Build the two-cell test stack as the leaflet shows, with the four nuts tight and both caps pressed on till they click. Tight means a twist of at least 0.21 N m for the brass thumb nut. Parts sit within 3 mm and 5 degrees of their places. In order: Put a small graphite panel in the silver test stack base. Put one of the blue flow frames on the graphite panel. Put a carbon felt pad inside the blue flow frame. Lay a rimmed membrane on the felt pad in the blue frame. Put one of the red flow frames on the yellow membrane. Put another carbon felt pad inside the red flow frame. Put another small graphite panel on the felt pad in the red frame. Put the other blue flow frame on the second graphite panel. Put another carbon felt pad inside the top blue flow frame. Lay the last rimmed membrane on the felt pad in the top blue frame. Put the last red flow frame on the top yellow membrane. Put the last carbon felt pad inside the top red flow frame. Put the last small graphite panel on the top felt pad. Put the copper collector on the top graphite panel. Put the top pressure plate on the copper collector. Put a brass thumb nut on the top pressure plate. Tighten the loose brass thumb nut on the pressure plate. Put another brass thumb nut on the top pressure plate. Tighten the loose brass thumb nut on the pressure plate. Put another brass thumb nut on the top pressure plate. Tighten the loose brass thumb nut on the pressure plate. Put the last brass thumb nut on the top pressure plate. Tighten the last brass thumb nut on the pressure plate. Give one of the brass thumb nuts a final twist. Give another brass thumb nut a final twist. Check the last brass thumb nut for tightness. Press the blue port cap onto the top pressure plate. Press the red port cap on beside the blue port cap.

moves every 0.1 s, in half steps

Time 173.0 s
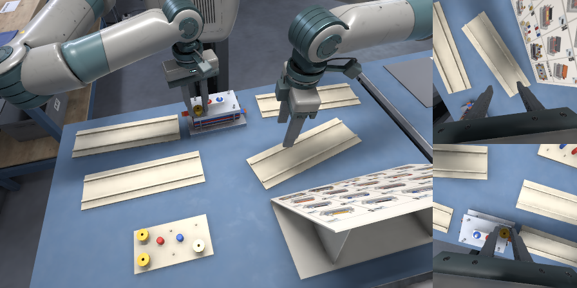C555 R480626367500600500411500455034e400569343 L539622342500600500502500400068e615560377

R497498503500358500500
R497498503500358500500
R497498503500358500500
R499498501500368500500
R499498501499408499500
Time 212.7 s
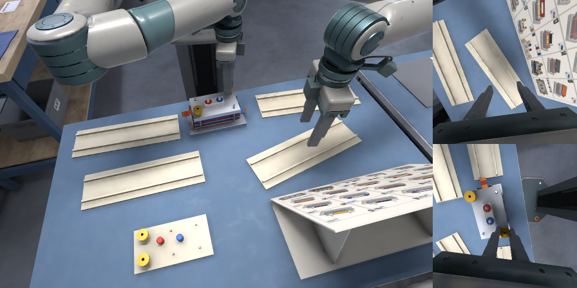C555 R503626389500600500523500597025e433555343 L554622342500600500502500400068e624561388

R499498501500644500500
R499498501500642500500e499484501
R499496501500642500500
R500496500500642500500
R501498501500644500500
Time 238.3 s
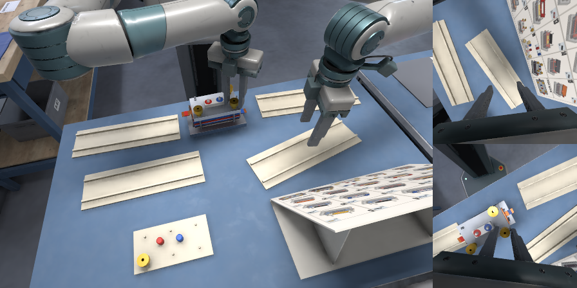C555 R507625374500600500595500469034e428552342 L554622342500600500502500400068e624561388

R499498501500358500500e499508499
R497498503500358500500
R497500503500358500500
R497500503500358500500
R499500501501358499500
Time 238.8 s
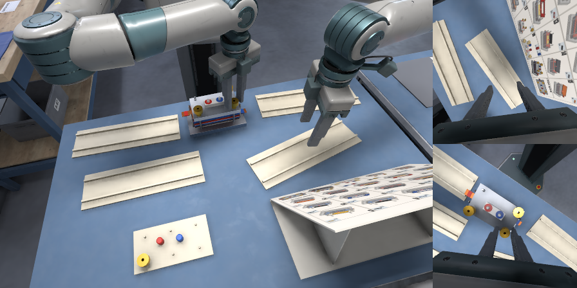C555 R507625374500600500573500568034e428555342 L554622342500600500502500400068e624561388

R499498501501358499500
R499500501500358500500
R500500503499358499500
R498500504500358500500
R498498504500358500500
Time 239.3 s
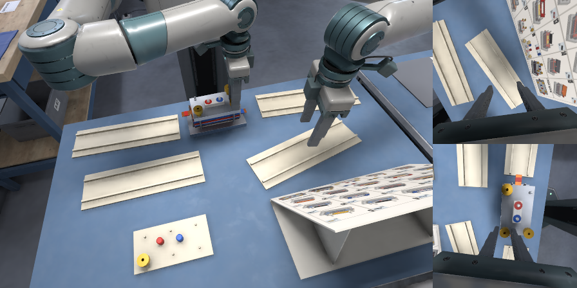C555 R507626374500600500477500597034e428557342 L554622342500600500502500400068e624561388

R499498501500358500500
R499498501500358500500
R499498501500358500500
R499498501500358500500
R499498501500358500500
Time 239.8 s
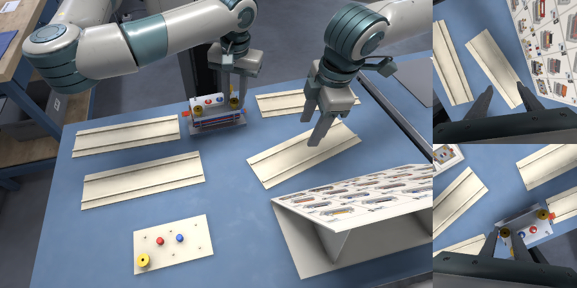C555 R507625374500600500404500527034e428559342 L554622342500600500502500400068e624561388

R499498501500358500500
R499498501500358500500
R499498501500358500500
R497498503500358500500
R497498503500358500500
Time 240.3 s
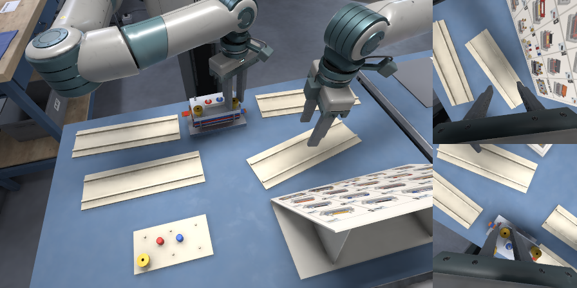C555 R507625374500600500429500429034e428561342 L554622342500600500502500400068e624561388

R497498503500358500500
R499498501500358500500
R499498501500360500466
R499498501500424500500
R497498503499516499500e497494500
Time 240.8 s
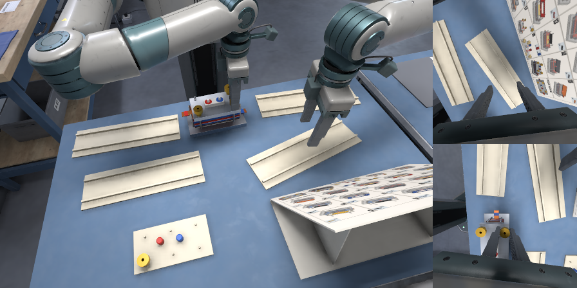C555 R507625374500600500508500400026e429563342 L554622342500600500502500400068e624561388

R499498501499594499500
R499498501500630500500
R499498501500640500500
R499498501500642500500
R499498501500642500500
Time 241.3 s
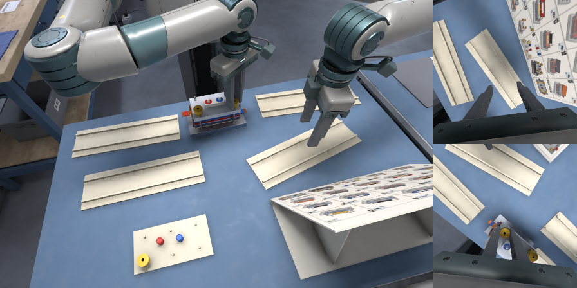C555 R507625374500600500423500436026e428561342 L554622342500600500502500400068e624561388

R497498503500642500500
R497498503500642500500
R497498503500642500500
R497498503500642500500
R497498503500642500500e497488500
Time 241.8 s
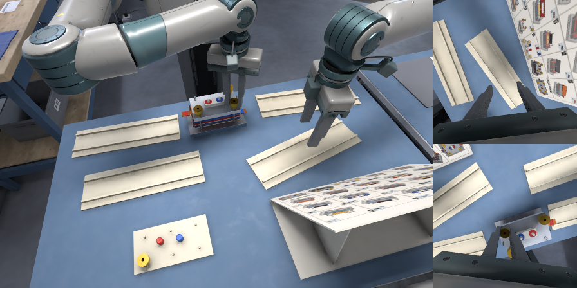C555 R507625374500600500406500535026e428560342 L554622342500600500502500400068e624561388

R497498503500642500500
R499498501500642500500
R499498501500642500500
R499498501500642500500
R500498500500644500500
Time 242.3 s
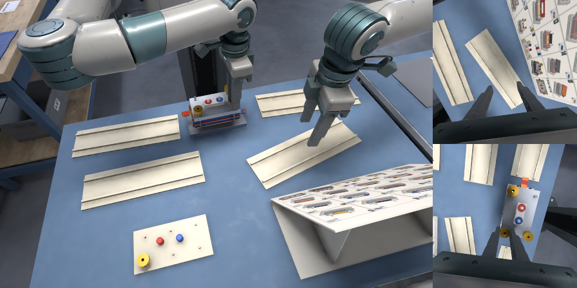C555 R507625374500600500485500599026e428557342 L554622342500600500502500400068e624561388

R500498500500644500500
R499498501500642500500
R499498501499642499500
R499498501499642499500
R500498503499642499500
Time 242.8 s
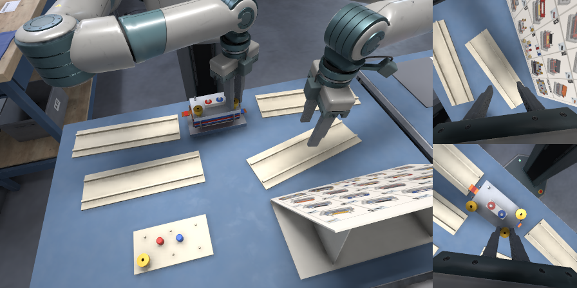C555 R507625374500600500579500561025e428556342 L554622342500600500502500400068e624561388

R500496503500642500500e501484501
R500496503500642500500
R500496503500642500500
R500496503500642500500
R500496503500642500500
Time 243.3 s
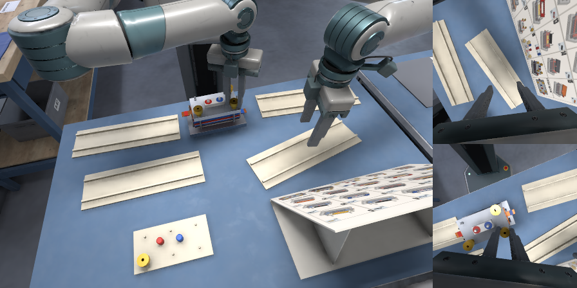C555 R507626374500600500592500461025e428552342 L554622342500600500502500400068e624561388

R500496503500600500514
R500496503500512500509
R500498503499428501500
R499500501500378500500
R496500501500362500500
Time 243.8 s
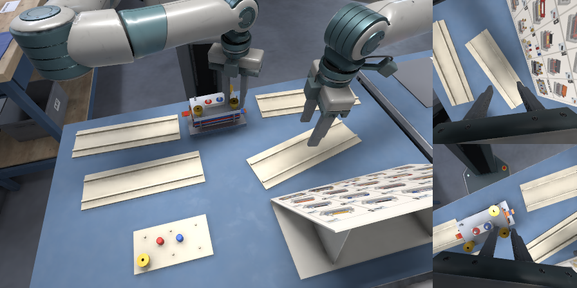C555 R507625374500600500597500477034e429552342 L554622342500600500502500400068e624561388

R496498501500358500500
R496498501499358499500
R497498503499358499500
R497498503500358500500
R499498501500358500500
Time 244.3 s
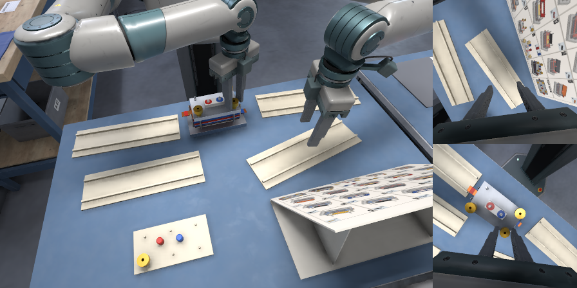C555 R507625374500600500567500574034e428555342 L554622342500600500502500400068e624561388

R499500501500358500500
R499500501500358500500
R499498501500358500500
R499498501500358500500
R497498503500358500500
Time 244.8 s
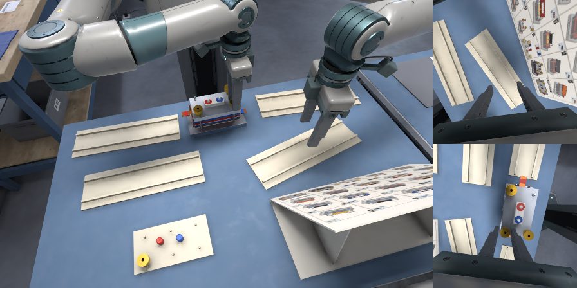C555 R507625374500600500469500595034e428558342 L554622342500600500502500400068e624561388

R497498503500358500500
R497498503500358500500
R499498501500358500500e500504500
R497498503500358500500
R497498503500358500500
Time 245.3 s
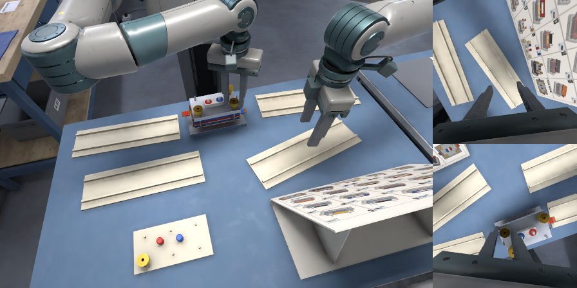C555 R507625374500600500402500519034e428559342 L554622342500600500502500400068e624561388

R498500504500358500500
R499500501500358500500
R499500501500358500500
R499498501500358500500
R497498503500358500500
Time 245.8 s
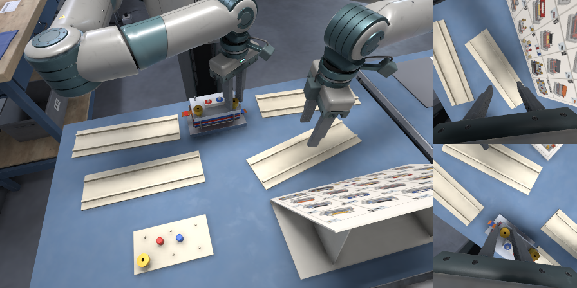C555 R507626374500600500436500424034e428561342 L554622342500600500502500400068e624561388

R499498501500358500500
R499498501500358500500
R499498501500368500500
R497498503500408500500
hold
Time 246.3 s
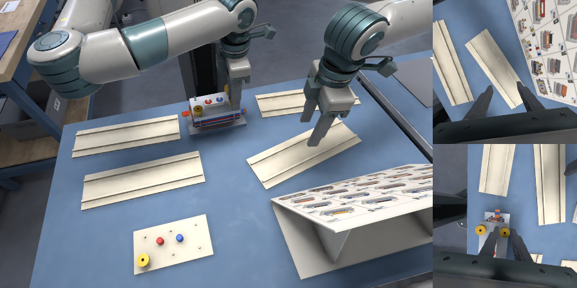C555 R507625374500600500520500402034e428562342 L554622342500600500502500400068e624561388

hold
hold
hold
R499498501499508499466
R499498501499548499500
R497498503500592500500
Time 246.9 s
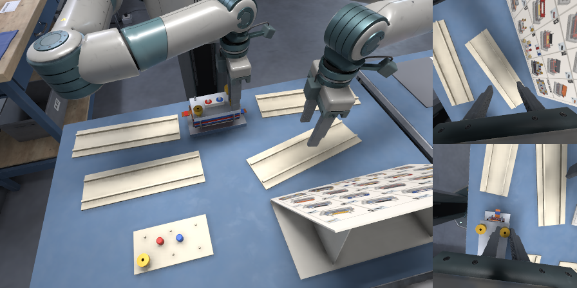C555 R507625374500600500516500401025e428562342 L554622342500600500502500400068e624561388

R499498501500624500500
R499498501500638500500
R497498503500642500500e497488500
R497498503500642500500
R497498503500642500500
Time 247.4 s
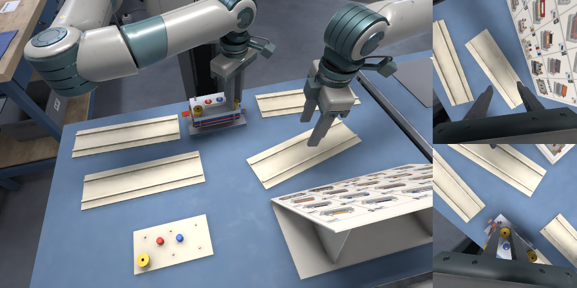C555 R507625374500600500426500432025e428561342 L554622342500600500502500400068e624562388

R499498501500642500500
R499498501500642500500
R499498501500642500500
R499498501500642500500
R499498501500642500500
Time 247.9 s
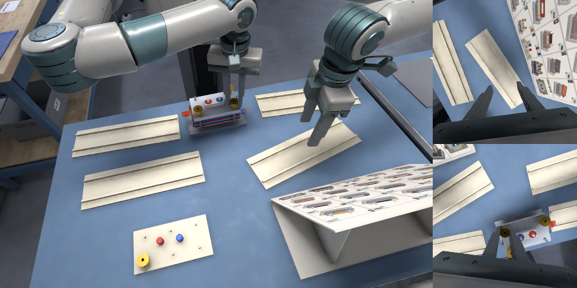C555 R507626374500600500405500531025e428559342 L554622342500600500502500400068e624562388

R499498501500642500500
R497496500500644500500
R497496500500644500500
R497496500500642500500
R497496500500642500500
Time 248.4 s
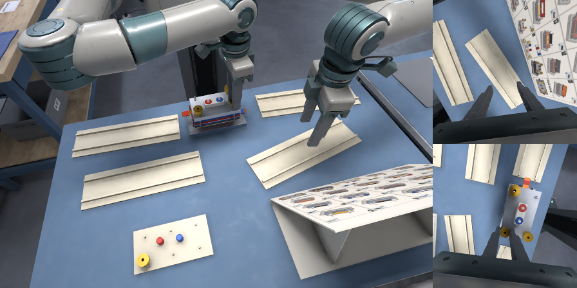C555 R507626374500600500481500598025e428557342 L554622342500600500502500400068e624562388

R497496500500642500500
R497496500500642500500
R497496500500642500500
R499496501500642500500
R499496501500644500500
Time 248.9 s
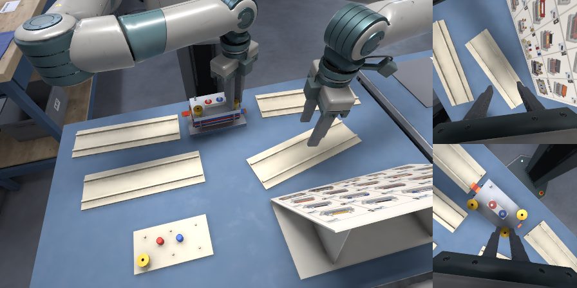C555 R507626373500600500576500565025e428555342 L554622342500600500502500400068e624562388

R497496503500644500500
R499496501500642500500
R500496503500642500500
R500496503500642500500
R499496501500640500514
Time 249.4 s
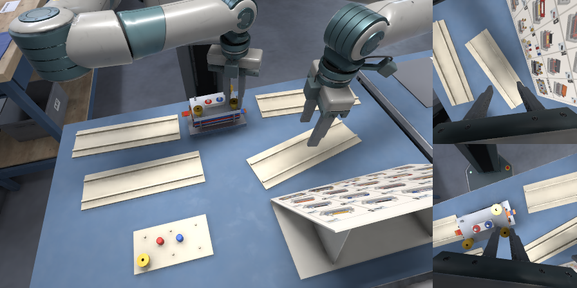C555 R507626373500600500594500465025e428552342 L554622342500600500502500400068e624562388

R500496503500574500509
R500496503500484500500
R498500504500406500500
R497500503500370500500
R496500501500360500500
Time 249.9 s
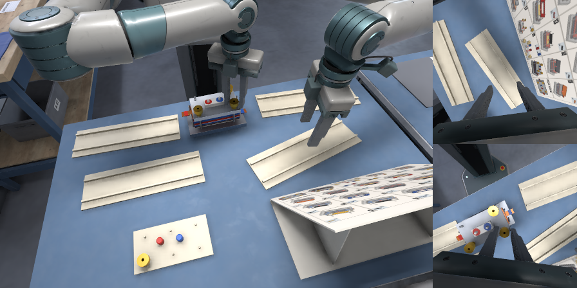C555 R507625374500600500596500473034e428553342 L554622342500600500502500400068e624562388

R497498503500358500500
R497498503500358500500e499508499
R497498503500358500500
R497498503499358499500
R497500503500358500500
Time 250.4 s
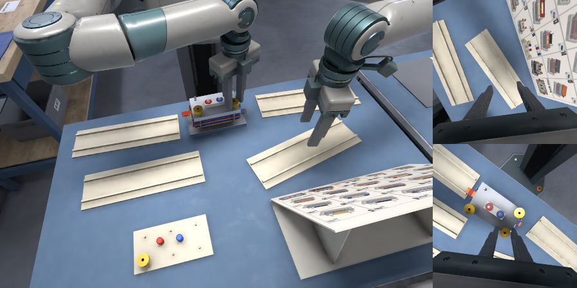C555 R507625374500600500570500571034e428555342 L554622342500600500502500400068e624561388

R497498500500358500500
R499498501500358500500
R499498501501358499500
R500498503500358500500
R499498501500358500500
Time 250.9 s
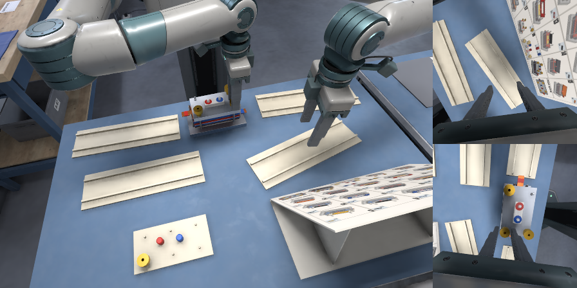C555 R507625374500600500473500596034e428558342 L554622342500600500502500400068e624561388

R497498503500358500500
R497498503500358500500
R497500503500358500500
R500500503500358500500
R500500503500358500500
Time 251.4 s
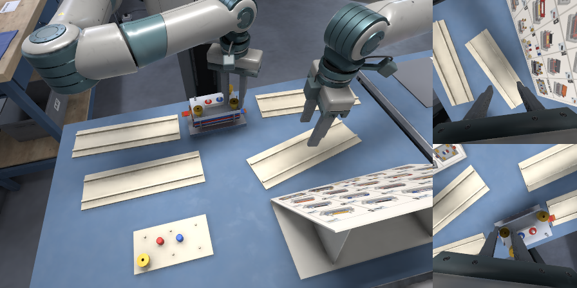C555 R507626374500600500403500523034e428560342 L554622342500600500502500400068e624561388

R499498501500358500500
R499498501500358500500
R499498501500358500500
R499498501500358500500
R497498503500358500500e500502500
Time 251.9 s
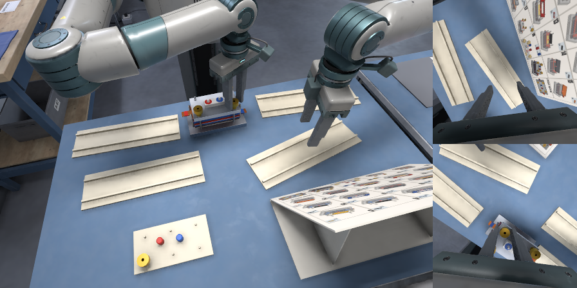C555 R507626374500600500432500426034e428562342 L554622342500600500502500400068e624561388

R497498503500358500500
R497498503500358500500
R499498501500400500466
R499498501499486499500
R497498500499570499500
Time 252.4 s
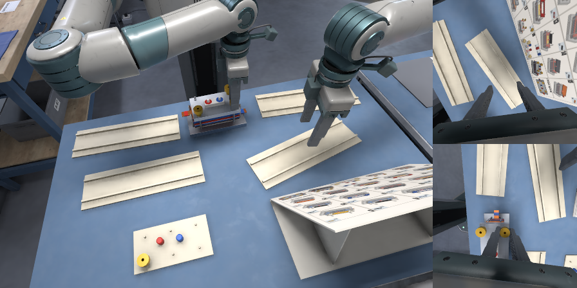C555 R507625374500600500506500400026e428562342 L554622342500600500502500400068e624561388

R497498500500618500500
R497498500500636500500
R499498501500640500500
R497498503500640500500
R497498503500640500500
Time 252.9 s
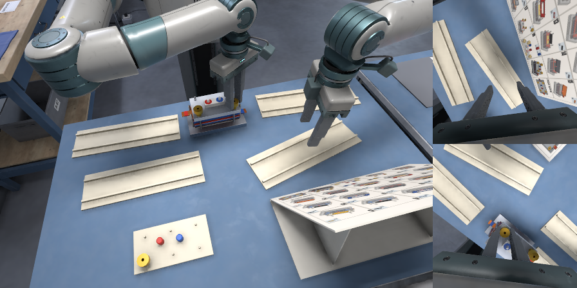C555 R507625374500600500422500437026e428561342 L554622342500600500502500400068e624561388

R497498503500638500500e497488500
R499498501500638500500
R499498501500638500500
R499498501500640500500
R499496501500640500500
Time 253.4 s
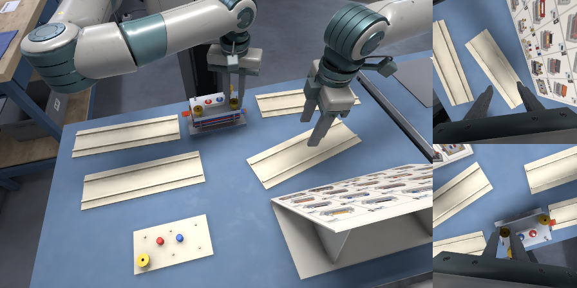C555 R507626374500600500406500534026e428559342 L554622342500600500502500400068e624561388

R499496501500638500500
R499496501500638500500
R499498501500640500500
R499498501500644500500
R499498501500644500500
